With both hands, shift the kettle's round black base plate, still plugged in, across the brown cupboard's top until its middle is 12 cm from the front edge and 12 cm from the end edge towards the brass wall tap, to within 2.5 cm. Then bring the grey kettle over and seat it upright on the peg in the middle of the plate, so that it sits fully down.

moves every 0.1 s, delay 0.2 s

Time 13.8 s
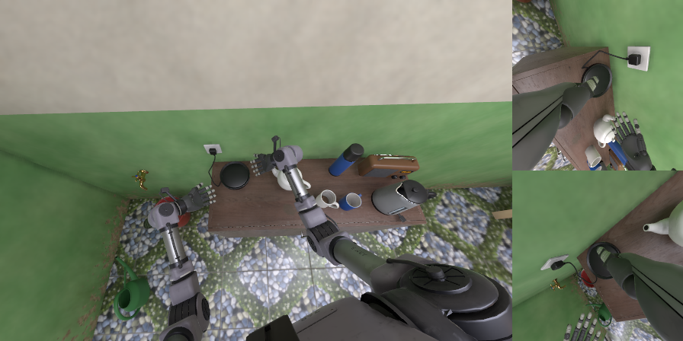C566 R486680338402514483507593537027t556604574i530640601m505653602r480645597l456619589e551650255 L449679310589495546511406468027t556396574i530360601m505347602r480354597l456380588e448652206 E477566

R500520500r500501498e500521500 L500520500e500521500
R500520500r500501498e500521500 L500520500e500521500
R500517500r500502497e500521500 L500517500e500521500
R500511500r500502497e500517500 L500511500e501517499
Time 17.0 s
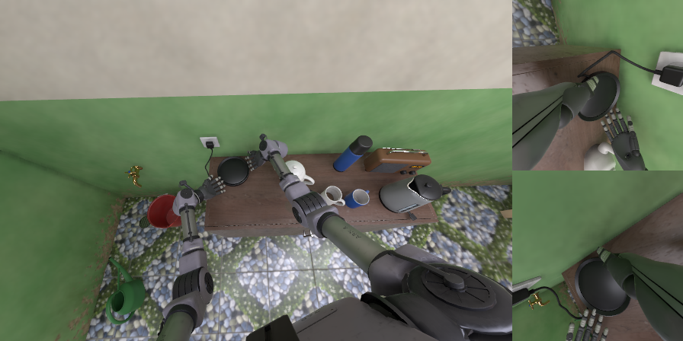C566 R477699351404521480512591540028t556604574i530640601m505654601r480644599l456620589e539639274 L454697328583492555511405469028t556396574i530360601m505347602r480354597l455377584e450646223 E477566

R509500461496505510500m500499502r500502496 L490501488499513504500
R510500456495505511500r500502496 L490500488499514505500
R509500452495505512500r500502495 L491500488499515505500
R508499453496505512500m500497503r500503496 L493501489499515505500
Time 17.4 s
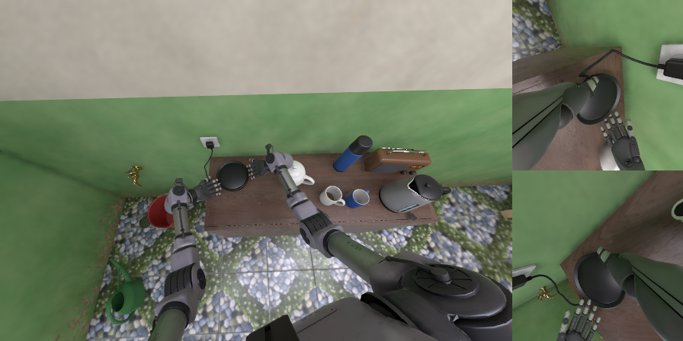C566 R480699339402511485505593536029t556604574i530640601m505655600r480644599l456620589e545647261 L451697324591497542512406469028t556396574i530360601m505347602r480354597l455377584e445645225 E477566

R506500453496505512500 L494501490499516506500m500499500
R504500454497505512500m500497504r500499501 L496501489499516506500
R502500454497505511500 L498501489500515505500
R501501453497504511500 L501501488500515505500m500499499
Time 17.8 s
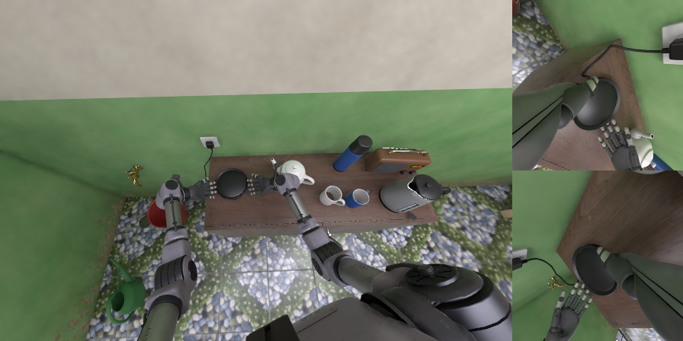C566 R483698319400495493493595531028t556604574i530640601m505655600r480646595l456620588e553654239 L448697319598506520513406467028t556396574i530360601m505346602r480354597l455377584e440640231 E477566

R499502454498504511500m500497503 L502501487500515506500r500500499
R497502454498505512500i500503496 L504501487500515505500m500501500r500501501
R495502459498504511500i500503495m500497502 L505502488501513504500m500501501
R494503463498503510500i500503495 L507502489501512503500m500500499r500502502
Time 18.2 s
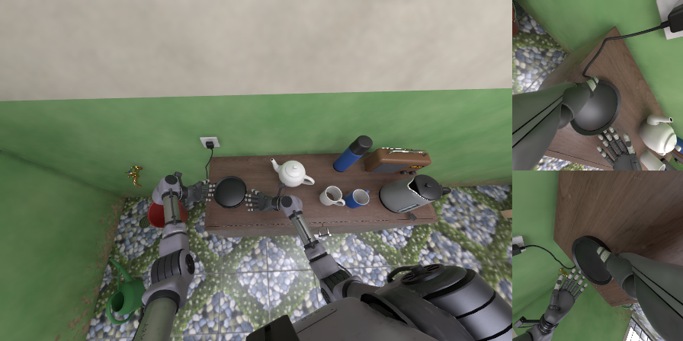C566 R483698299402480501481594530028t556604574i530641600m505654602r480644597l456620588e557654218 L448698313599516498514408464029t556396574i530360601m505345600r480354596l455377584e438637235 E477566

R495503472498502508500i500503495m500498502 L507502490500510502500m500501501r500501500
R495503479498502506500i500503494 L507501492500507500500r500503502
R496502486498500505500m500501499 L506501494500504499500r500502501
R497503489498499504500i500503494m500502498 L505501495500503498500r500503503
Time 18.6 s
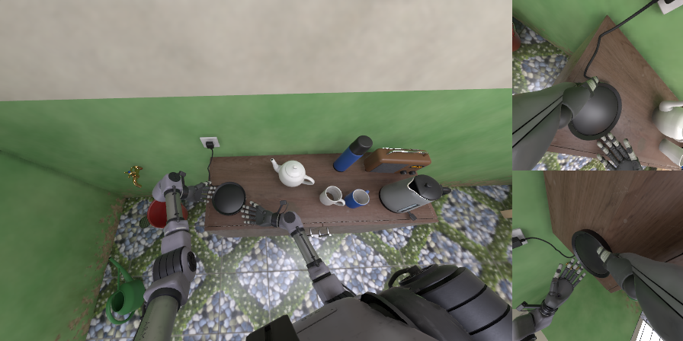C566 R481698286405469507473591531027t556604574i530641600m505651604r480644597l456620588e557652205 L448699308596523483514409460028t556396574i530359601m505346601r480353595l455377584e439636237 E477566

R499502492i500501496 L503501497r500503501
R501502493i500502496 L500501500r500503502
R503501494i500502498 L496501502r500502500
R505500494i500500501 L492499503r500500498
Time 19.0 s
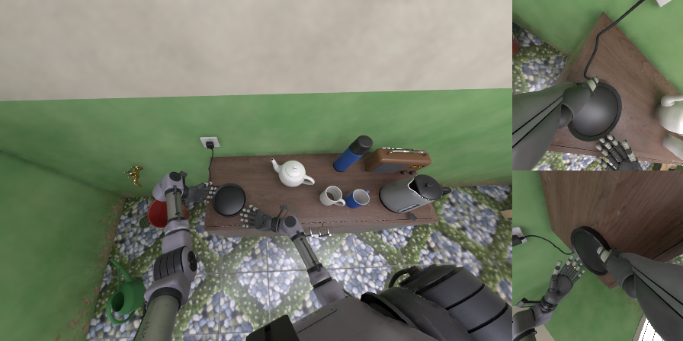C566 R481698282406466508470591530029t556604574i530643593m505653602r480644597l456620588e557651201 L448699307595523479513410459028t556396574i530359600m505347602r480354595l455377584e439636238 E477566

R507497492i500499504 L486496497r500500501
R507495490i500498504 L483495490r500500501
R505497493i500498504 L488497491r500500502
Ri500500501 L496499497r500501502
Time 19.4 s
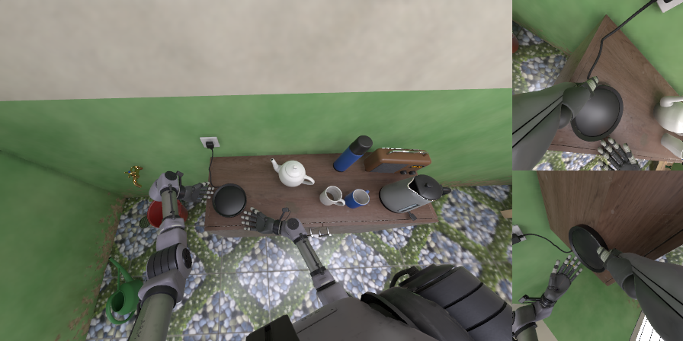C566 R483697279406466508469590529029t556604574i530644595m505653602r480644597l456620588e559650200 L444698307595522479512409459028t556396574i530359600m505347602r480355595l455377584e437634239 E477566

L500499501500500500500
hold
hold
R503486496 L498488500
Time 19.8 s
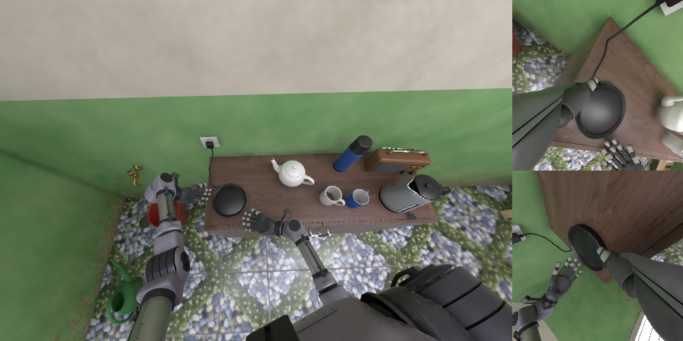C566 R484697278406466507469590529029t556604574i530644597m505653602r480644597l456620588e560649198 L442697305595522479512409459028t556396574i530359600m505347602r480355598l455377584e435635237 E477566

R506472492501500500500 L497473502
R510462488507501500500 L495461500
R512460489514502499500 L495456496499499500500
R511466492520502499500 L494456485498495499500
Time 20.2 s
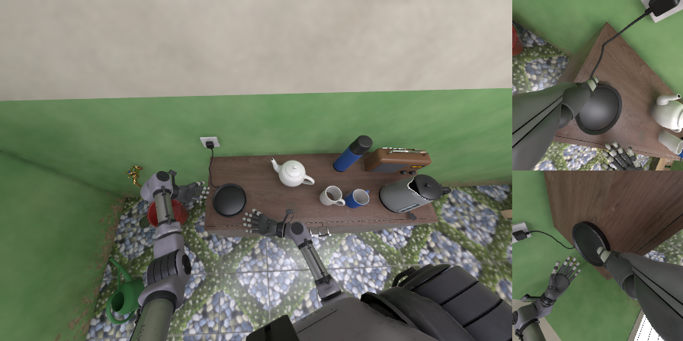C566 R486689276406466507470590531029t556604574i530644597m505653602r480644597l456620588e561648193 L441690305595522480512409459028t556396574i530359600m505347602r480356598l455377584e436637235 E477566

R509477496524503499500 L496464471498491498500
R508481497526503498500 L497475458497487497500
R509482497526503498500 L499485450497485497500
R508482497526503498500 L499489446496485496500
